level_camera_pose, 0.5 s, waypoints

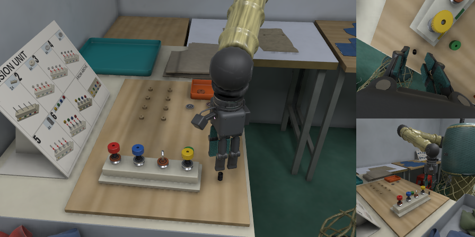R 105 538 601, 0 100 0, -21 0 98, 40. Base. Camera 1426, 0 58 81, 100 0 0
R526635400500600500479500598040 B500500500

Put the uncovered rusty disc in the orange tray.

R506621401500600500479500598040
